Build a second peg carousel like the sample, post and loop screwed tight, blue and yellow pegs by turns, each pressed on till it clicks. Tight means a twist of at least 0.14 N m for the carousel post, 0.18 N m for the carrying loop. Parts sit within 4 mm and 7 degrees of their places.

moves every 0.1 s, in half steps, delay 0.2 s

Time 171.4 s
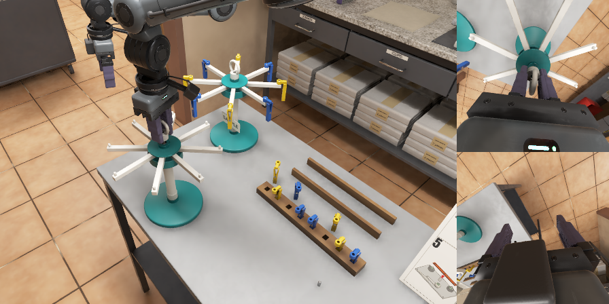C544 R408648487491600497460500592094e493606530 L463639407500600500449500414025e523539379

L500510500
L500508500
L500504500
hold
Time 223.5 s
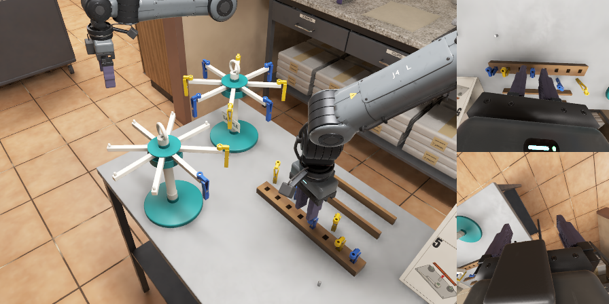C544 R408648487491600497460500592094e493607530 L549673379501600500441500581028e594549355

L501522504
L502514501
hold
L500504500
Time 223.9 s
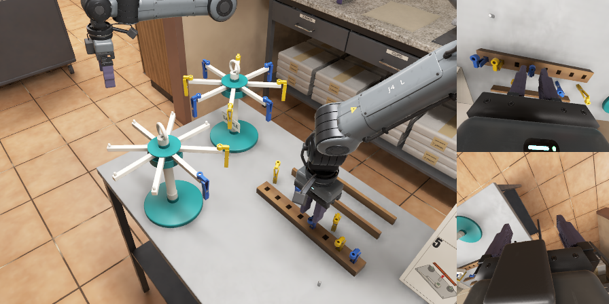C544 R408648487491600497460500592094e493606530 L551679381501600500435500576028e592551355

hold
hold
hold
L498508499
L498518499499500498500
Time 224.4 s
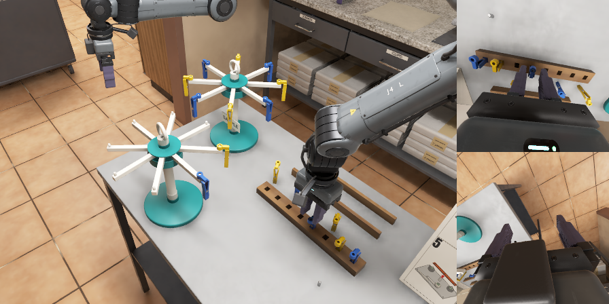C544 R408648487491600497460500592094e493606530 L551680380501600500435500576028e592552355

L500524500
L500524500
L502518501e497514503
L500512500e503512503
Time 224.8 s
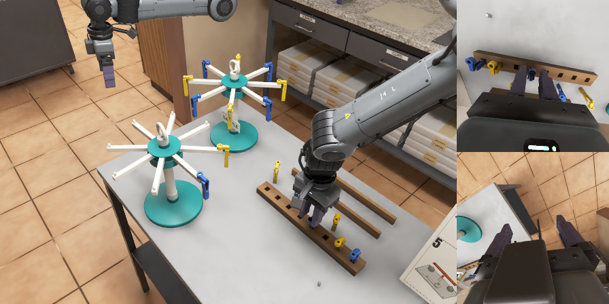C544 R408648487491600497460500592094e493606530 L551683380502600500435501576028e589554355

L500506500
L498502499
hold
L500500500500500500472
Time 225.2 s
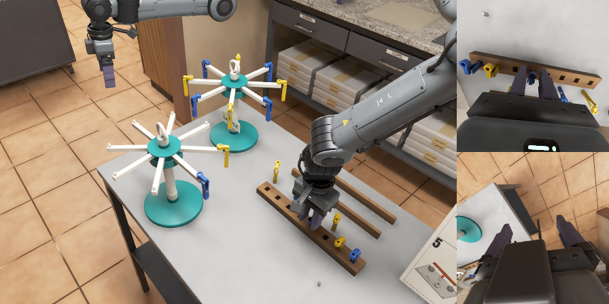C544 R408648487491600497460500592094e493606530 L551686381502600500435501576028e588556356

hold
hold
hold
hold
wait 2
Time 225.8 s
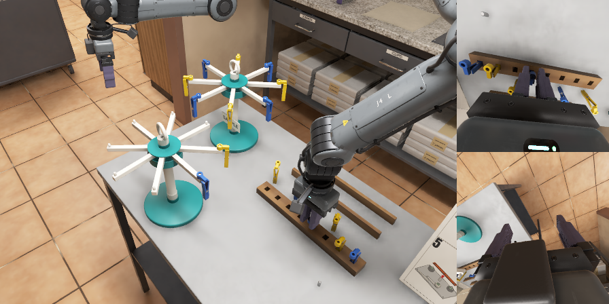C544 R408648487491600497460500592094e493606530 L551686381502600500435501576012e588556356

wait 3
L500492500
L500482500
L501462498
L496442501
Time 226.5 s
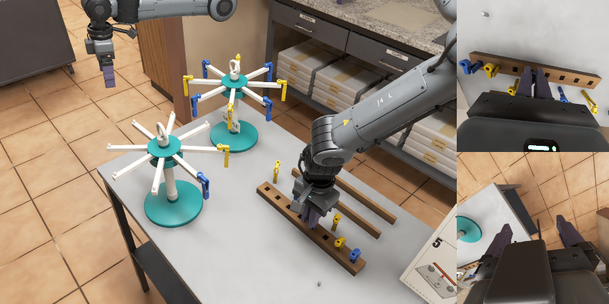C544 R408648487491600497460500592094e493606530 L551685381501600499435502576012e589556356

L476430516
L454424536500500500500
L435426549499498502500
L424434558
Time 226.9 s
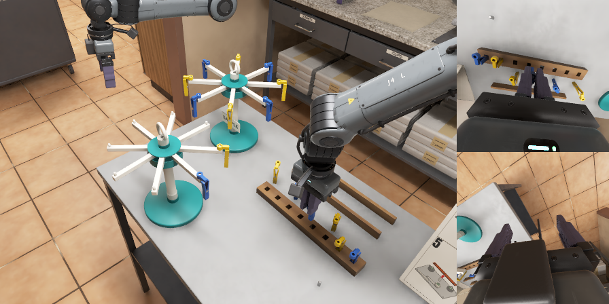C544 R408648487491600497460500592094e493606530 L546670384501600500435501576012e592550355

L416442564500498500500e410502500
L411444567e393502507
L411448567498498501500e389500515
L413454568e389498521
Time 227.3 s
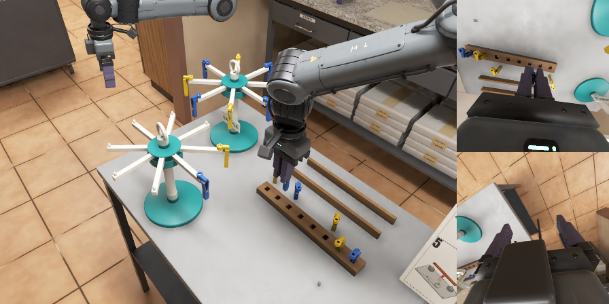C544 R408648487491600497460500592094e493607530 L528656398500600499434500575012e575550355

L410456569499498502500e388496531
L408458570499496502500e388490539
L408460570e385474549
L410464571e386458558
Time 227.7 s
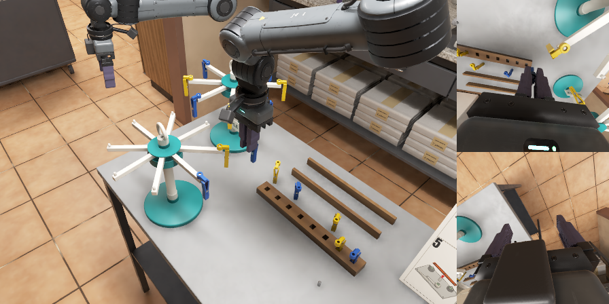C544 R408648487491600497460500592094e493606530 L508646412498600498432500574012e551549361

L416472564499498502500e402462560
L427482555e424480557
L454500536e455496537
L475512520
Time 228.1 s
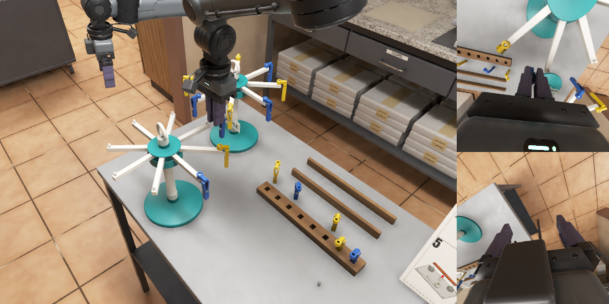C544 R408648487491600497460500592094e493607530 L489640426498600498431500573012e529542373

L492514506
L498510501
L500506500
L500504500
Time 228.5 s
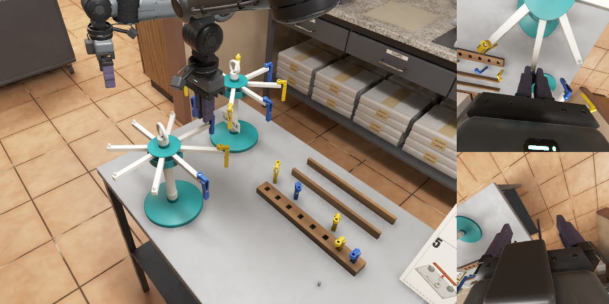C544 R408648487491600497460500592094e493607530 L486642429498600498431500573012e526543376

hold
hold
hold
L500504500
L502508501499498502500
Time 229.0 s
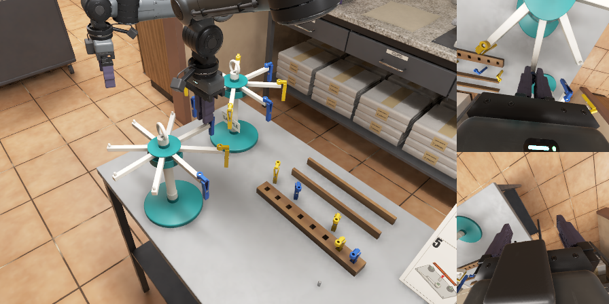C544 R408648487491600497460500592094e493607530 L486643429498600498432500573012e526543376

L501510502
L500510500
L498510499
L500512500
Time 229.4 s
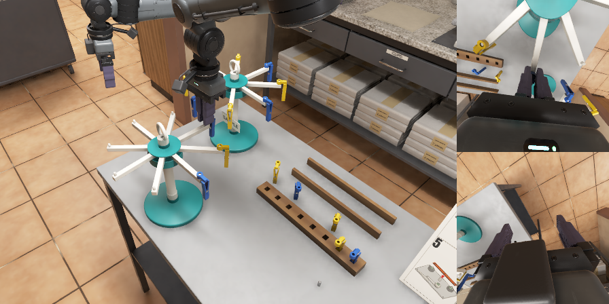C544 R408648487491600497460500592094e493607530 L486645429497600497431499572012e526544376

L500512500
L501514498
L501516498
L501516498
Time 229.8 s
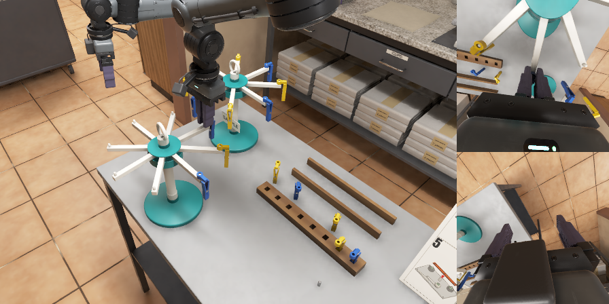C544 R408648487491600497460500592094e493607530 L486647429497600498431499572012e526546377

L501514498
hold
L501512498
hold
hold
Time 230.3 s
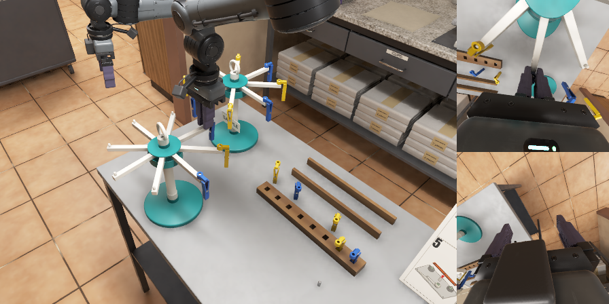C544 R408648487491600497460500592094e493607530 L486648429497600498431499572012e526546377

L501506498
L501502498
L501500498
L501498498498500499516
hold
L500498500500500500500
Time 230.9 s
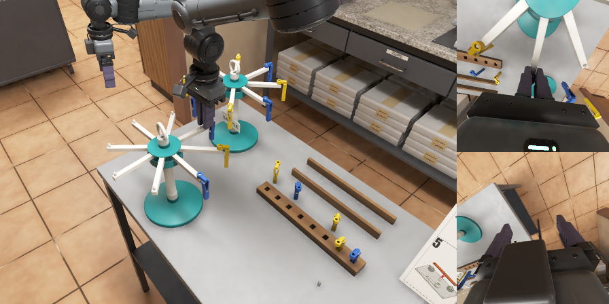C544 R408648487491600497460500592094e493607530 L486647429497600498431500572012e526546377

hold
hold
hold
hold
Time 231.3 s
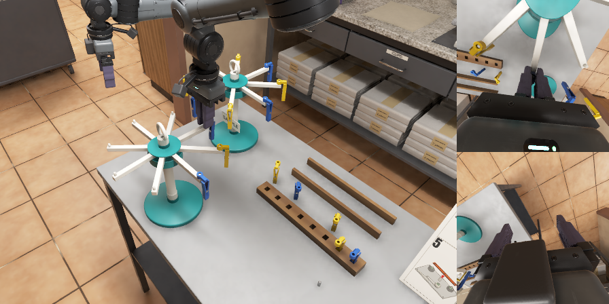C544 R408648487491600497460500592094e493607530 L486647429497600497431500572025e526546377

hold
L500492500
L504482501
L515470500500498500500
L531466501500494500500
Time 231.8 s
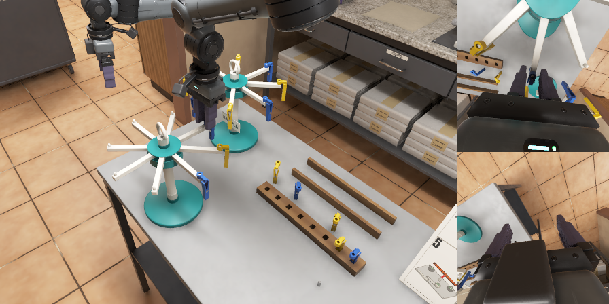C544 R408648487491600497460500592094e493607530 L486646429497600497431500572028e526545377

L565476505500488500500e521480479
L601494505502480499500e531480474
L617514506502476499500e536500471
L619530507502474499500e537524474
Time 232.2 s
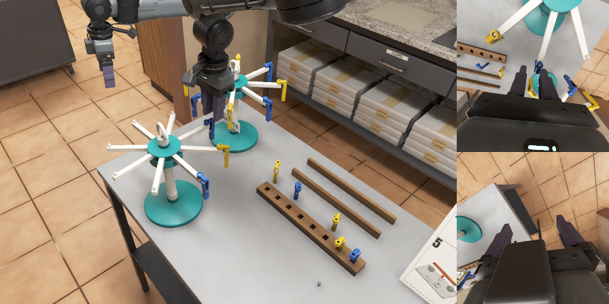C544 R408648487491600496460500592094e493606530 L497640430497600497426500568028e531541372

L613550507503472497500
L603566506503472497500e546568480
L588586506502472499500
L574600506501472498500
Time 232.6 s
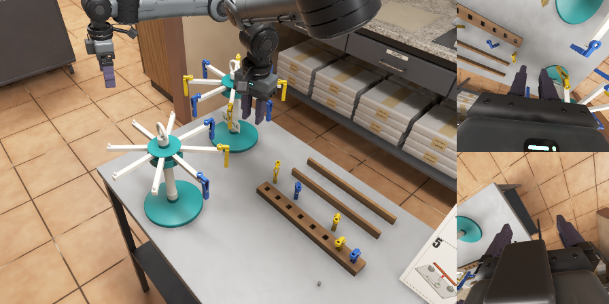C544 R408648487491600496460500592094e493607530 L522648431499600499414499551028e540550367

L549602502501476498500
L527596500500482500500
L511572499500488500500e513536506
L504544501502494501500
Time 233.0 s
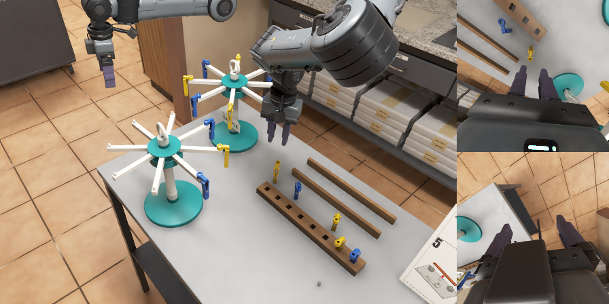C544 R408648487491600497460500592094e493607530 L536670432500600500406500533028e548566367

L498522499
L501514498
hold
L499502502
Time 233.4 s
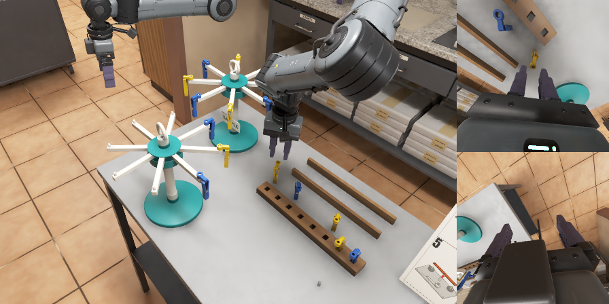C544 R408648487491600497460500592094e493606530 L537679432500600500404500529028e549569368

L500502500
hold
hold
hold
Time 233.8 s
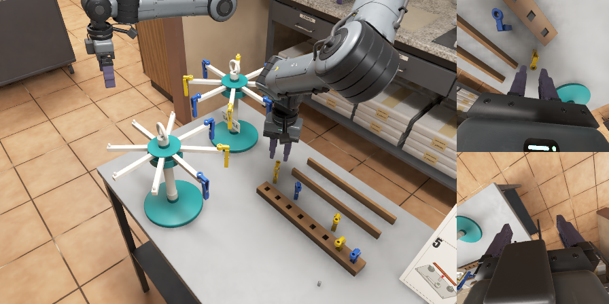C544 R408648487491600497460500592094e493606530 L537680432500600500404500529028e549570368

L500508500
L498518499
L500524500
L499524502
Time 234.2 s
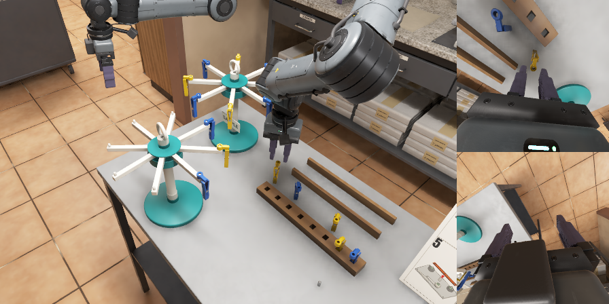C544 R408648487491600497460500592094e493606530 L537682432500600500404500529028e549571369

L500518500
L500512500
hold
hold
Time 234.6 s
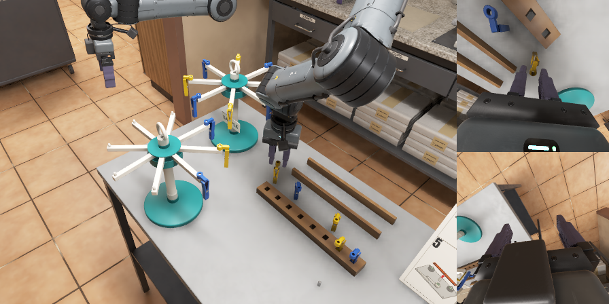C544 R408648487491600497460500592094e493606530 L537686432500600500404500529028e549573370

L499500502
L500500500498500499472
L500500500
hold
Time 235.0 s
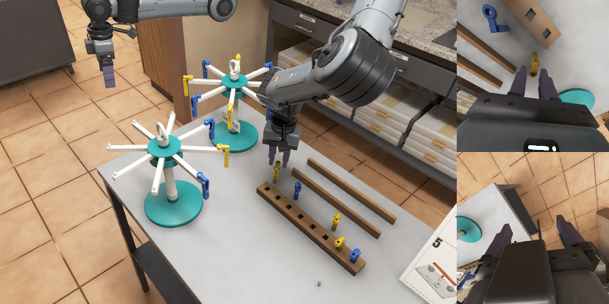C544 R408648487491600497460500592094e493606530 L537686432500600500404500529028e549573370

hold
hold
hold
hold
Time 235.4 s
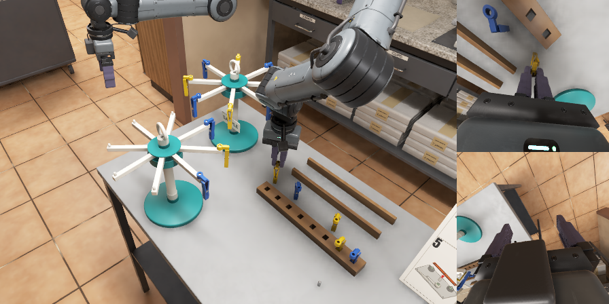C544 R408648487491600497460500592094e493606530 L537686432500600499404500529012e549573370

hold
L500492500
L500480500
L499462498
L501446490e502464480
L501438456500498500500
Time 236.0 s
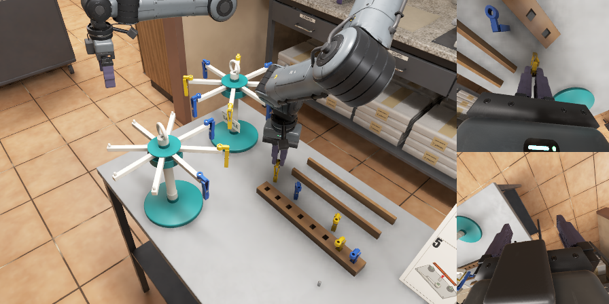C544 R408648487491600497460500592094e493606530 L537683432500600499404500529012e549571369

L502438417501496498500
L499444393502494499500
L490450386502492501500
L478452387500492500500
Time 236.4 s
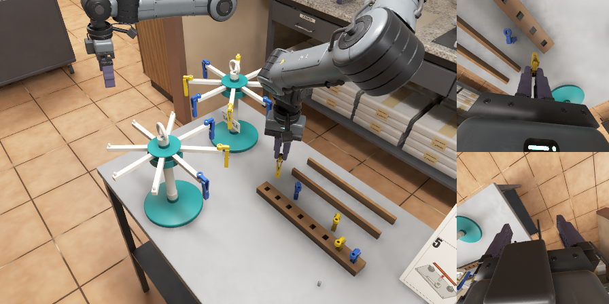C544 R408648487491600497460500592094e493606530 L537671423500600500404500528012e556561362

L465454387501492498500
L452456389501492498500e539456489
L439456396500492500500e517460493
L426456407500492500500
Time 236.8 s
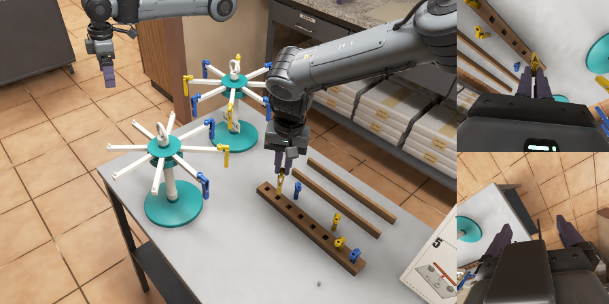C544 R408648487491600496460500592094e493606530 L533660398500600501402500522012e576548355

L412458419500490500500
L398460436500490500500
L387462451500492500500
L381466470501492498500e401486522
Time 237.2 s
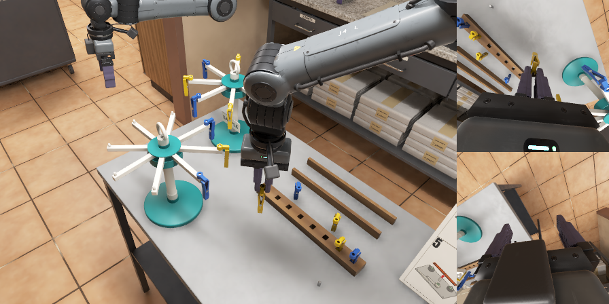C544 R408648487491600497460500592094e493606530 L517651377500600502401500515012e575541354

L377472486500492500500e393488530
L373476499500492500500
L377480513500492500500
L385486522500494500500
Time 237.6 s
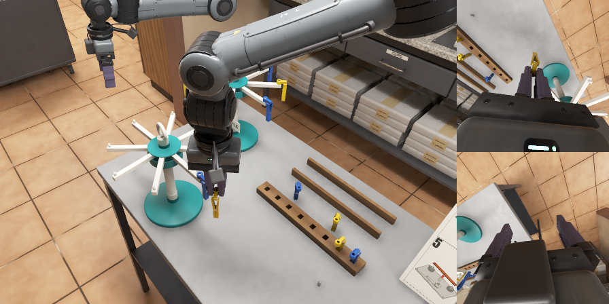C544 R408648487491600497460500592094e493607530 L488642369501600503400500508012e549539361

L398494526500494500500
L431504521
L465512512499498502500
L489516503
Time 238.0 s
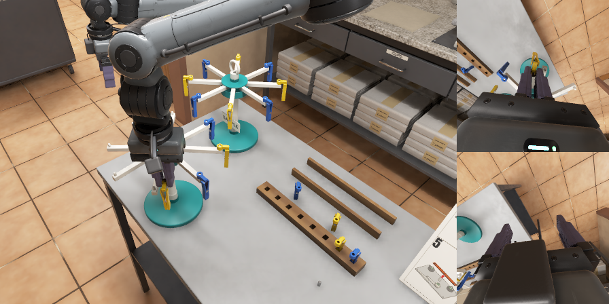C544 R408648487491600497460500592094e493607530 L464640374501600504400501503012e529541373

L498512499
L500506500
L500504500
hold
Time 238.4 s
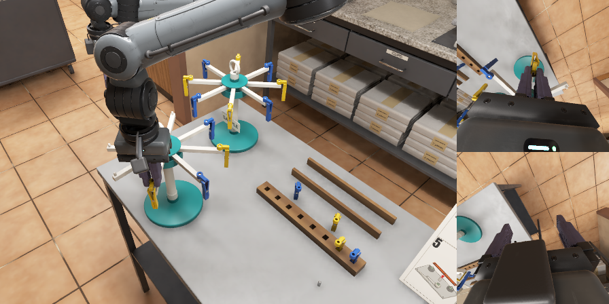C544 R408648487491600497460500592094e493607530 L461642374501600503400500503012e528543375

hold
hold
L501502498
L501506498502498499500
L501510498
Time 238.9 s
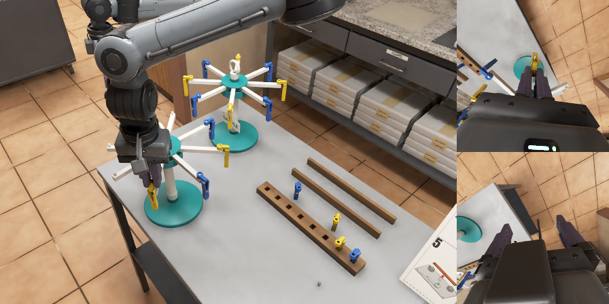C544 R408648487491600497460500592094e493607530 L461643374500600503400500503012e528543375

L500512500
L500512500
L500510500
L500512500
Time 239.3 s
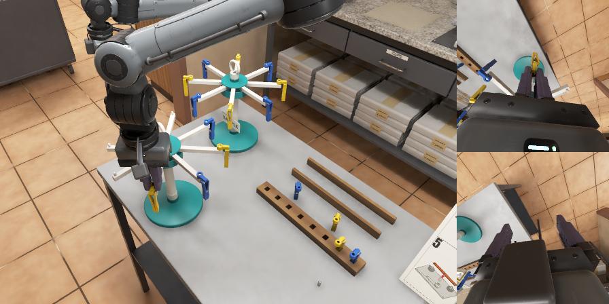C544 R408648487491600497460500592094e493607530 L461645374501600505400501502012e527544375

L502514501
L502514501
L502516501
L502516501
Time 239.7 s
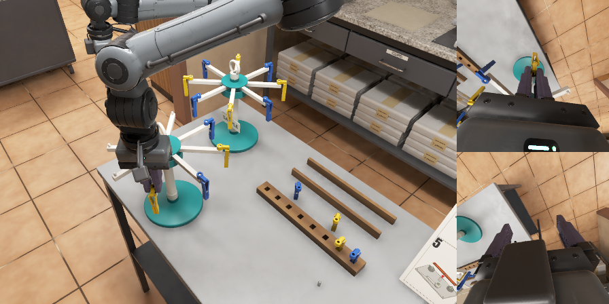C544 R408648487491600497460500592094e493607530 L461647374501600505400501502012e527545376

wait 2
L502506501
L502502501
L502498501
L502496501500500500516
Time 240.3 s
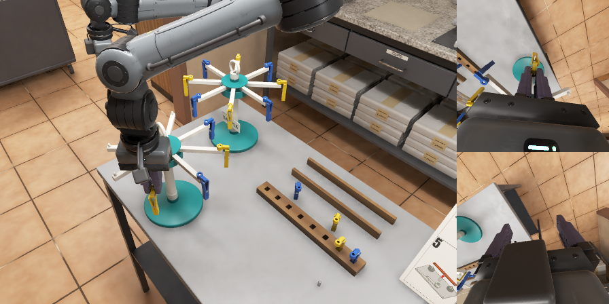C544 R408648487491600497460500592094e493607530 L461647374501600505400501502012e527546376

hold
hold
hold
hold
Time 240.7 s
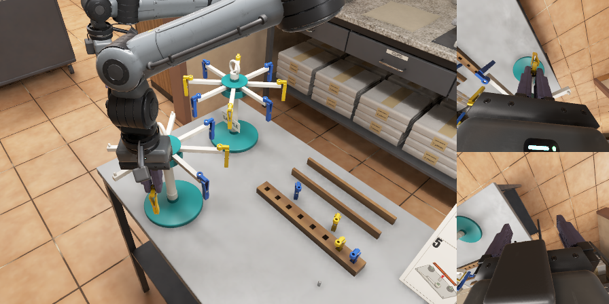C544 R408648487491600497460500592094e493607530 L461647374501600505400501502013e527545376

hold
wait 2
L500492500
L502482501
L511472505
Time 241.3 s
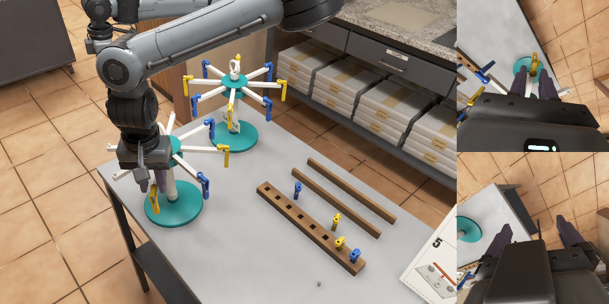C544 R408648487491600497460500592094e493607530 L462646374501600505400501502028e527545375

L526468516500502500500
L559474534500506500500e551474457
L588486548500510500500e568474449
L608496549500512500500e580486449
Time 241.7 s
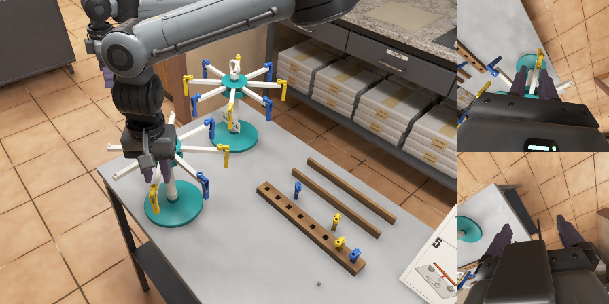C544 R408648487491600496460500592094e493607530 L468640378501600504400500504028e534540369

L614498545500514500500
L618504538500514500500
L620508530498516499500
L623514522498516499500
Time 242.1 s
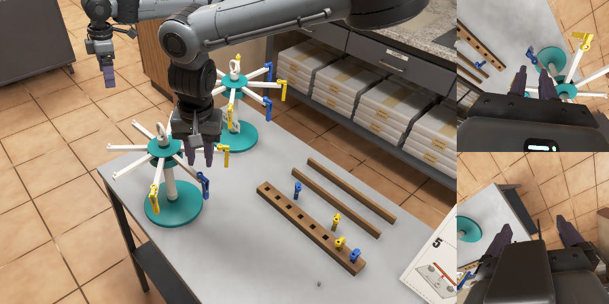C544 R408648487491600496460500592094e493607530 L492639388500600503401500514028e553539359

L623518514500516500500e593506476
L624522506500516500500e598506481
L622526497500516500500e604508488
L620532490500516500500e611508494
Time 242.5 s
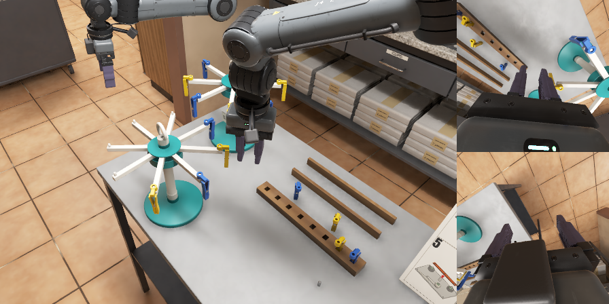C544 R408648487491600496460500592094e493606530 L516642392500600502403500525028e568540355

L618536483500516500500
L613544478498516499500
L609554472498516499500
L598566467500514500500
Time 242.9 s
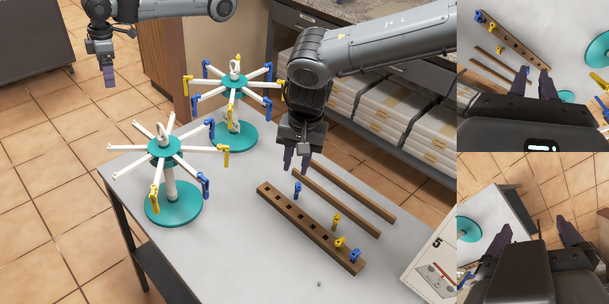C544 R408648487491600496460500592094e493607530 L545651389500600501407500538028e598542355

L588576464499512502500
L566584468498512501500
L545584476498510499500
L519566487500506500500e476522497
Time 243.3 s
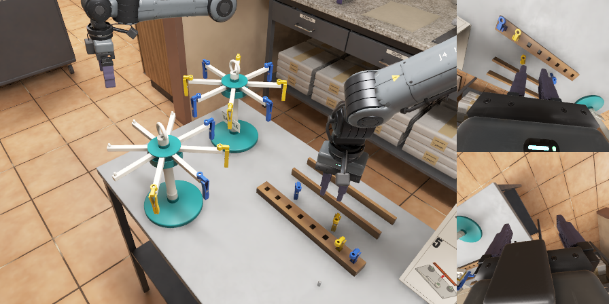C544 R408648487491600496460500592094e493607530 L563665383500600501411500546028e611543358

L507542496499504502500
L504528501
L498514501
L498504499
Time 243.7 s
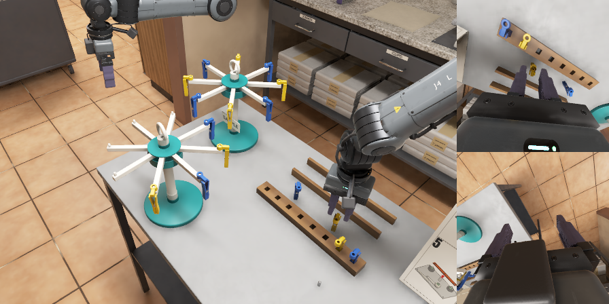C544 R408648487491600497460500592094e493606530 L568678380500600500413500550028e607547357

L500502500
L500502500
hold
hold
